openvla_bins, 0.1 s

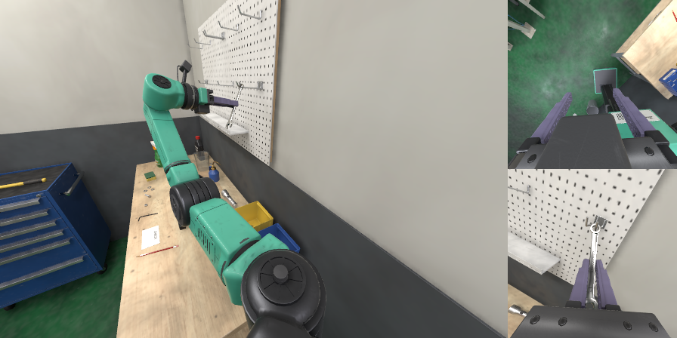R -73 -222 579, 71 -13 69, 70 9 -71, 13. L -374 172 -124, 0 88 47, 27 -45 85, 80. Camera 702, 0 -88 -47

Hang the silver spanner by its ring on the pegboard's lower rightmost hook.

130 129 132 136 134 124 0 128 128 128 128 128 128 255
